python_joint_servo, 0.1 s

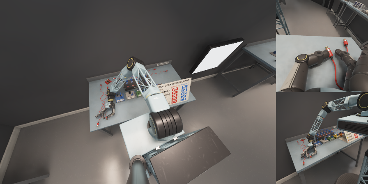R joints 8 90 38 91 -4 54 -60, 414 354 862, -78 41 -48, 35 91 22, 21, tips 0 11 160, 30 126 156, 0 55 178, -30 125 156. Torso joints 752. Camera 4 176 1889, 49 -21 -85, -40 -92 0
arm.servo_j([0.133, 1.574, 0.667, 1.591, -0.068, 0.949, -1.044])
arm.gripper.move(0.021)
arm.move_thumb(0.000, 0.011, 0.160)
arm.move_index(0.030, 0.126, 0.156)
arm.move_middle(0.000, 0.055, 0.178)
arm.move_ring(-0.030, 0.125, 0.156)
torso.move(0.752)

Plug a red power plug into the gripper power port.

arm.servo_j([0.134, 1.575, 0.666, 1.591, -0.069, 0.948, -1.045])
arm.move_thumb(0.000, 0.011, 0.161)
arm.move_index(0.030, 0.127, 0.155)
arm.move_middle(0.000, 0.054, 0.178)
arm.move_ring(-0.030, 0.127, 0.154)
